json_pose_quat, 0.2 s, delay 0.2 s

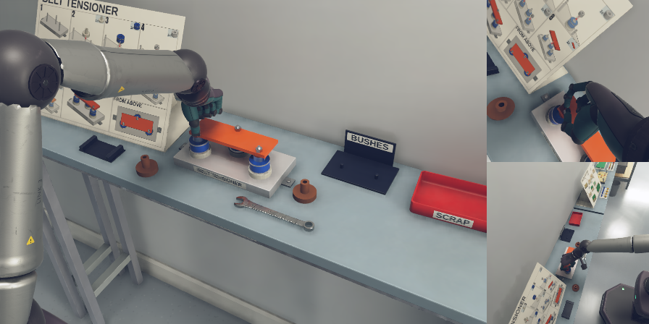R 621 77 961, -1 -1 -100, 89 45 -1, 1, tips 16 35 106, 25 56 108, 7 45 62, -10 43 56, -22 42 51. Base. Camera -100 -523 1641, 64 43 -64, 52 -85 -6
{"arm": {"position": [0.621, 0.077, 0.961], "rotation": [0.004, -0.523, -0.852, 0.005], "gripper": 0.001, "thumb": [0.016, 0.035, 0.106], "index": [0.025, 0.056, 0.108], "middle": [0.007, 0.045, 0.062], "ring": [-0.010, 0.043, 0.056], "little": [-0.022, 0.042, 0.051]}, "base": [0.000, 0.000, 0.000]}

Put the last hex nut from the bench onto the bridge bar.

{"arm": {"position": [0.619, 0.076, 0.959], "rotation": [0.002, -0.793, -0.609, 0.000], "gripper": 0.000, "thumb": [0.022, 0.045, 0.102], "index": [0.022, 0.045, 0.101], "ring": [-0.011, 0.043, 0.055], "little": [-0.021, 0.041, 0.051]}}
